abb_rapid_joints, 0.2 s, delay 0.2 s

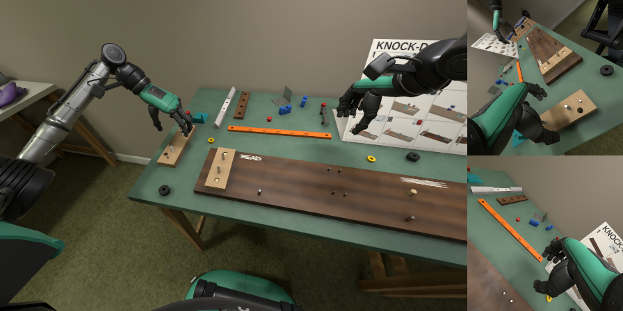R joints 99 63 -82 114 -109 68 -140, 533 -191 151, 0 0 -100, 97 25 0, 52, tips 15 13 124, 21 80 125, 4 80 125, -12 81 122, -28 83 110. L joints 53 52 -27 84 97 -99 -70, 500 302 76, -1 0 -100, 1 100 0, 79, tips 15 1 124, 24 -93 125, 7 -93 125, -10 -40 66, -21 -39 59. Torso joints 230. Base. Head 12 42. Camera 142 18 426, 63 15 -76, 21 -98 -3
T_ROB_R: MoveAbsJ [98.8,62.8,-82.4,114.1,-109.4,68.1,-140.2], vmax, fine, tool0;
T_ROB_R: g_MoveTo 52.0;
T_ROB_R: Set_thumb [14.7,13.3,124.2];
T_ROB_R: Set_index [21.3,80.2,125.1];
T_ROB_R: Set_middle [3.8,80.4,125.5];
T_ROB_R: Set_ring [-12.5,80.7,121.7];
T_ROB_R: Set_little [-28.0,83.0,109.5];
T_ROB_L: MoveAbsJ [52.6,52.2,-26.9,83.8,96.5,-98.6,-69.7], vmax, fine, tool0;
T_ROB_L: g_MoveTo 78.9;
T_ROB_L: Set_thumb [14.9,0.5,124.4];
T_ROB_L: Set_index [24.0,-93.4,125.5];
T_ROB_L: Set_middle [6.6,-93.4,125.4];
T_ROB_L: Set_ring [-9.9,-40.5,66.0];
T_ROB_L: Set_little [-21.3,-38.8,59.4];
Set_torso [230.0];
Set_base [0.0,0.0,0.0];
Set_head [12.0,42.0];

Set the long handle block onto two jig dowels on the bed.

T_ROB_R: g_MoveTo 52.3;
T_ROB_R: Set_thumb [14.8,13.1,124.2];
T_ROB_R: Set_index [21.3,80.4,125.1];
T_ROB_R: Set_ring [-12.4,80.9,121.7];
T_ROB_R: Set_little [-28.0,83.2,109.5];
T_ROB_L: MoveAbsJ [51.6,52.1,-27.1,83.6,95.9,-97.6,-70.6], vmax, fine, tool0;
T_ROB_L: g_MoveTo 78.7;
T_ROB_L: Set_thumb [15.0,0.5,124.4];
T_ROB_L: Set_index [24.0,-93.6,125.5];
T_ROB_L: Set_middle [6.6,-93.6,125.4];
T_ROB_L: Set_ring [-10.0,-39.9,65.3];
T_ROB_L: Set_little [-21.6,-38.7,58.7];
Set_head [12.0,41.8];
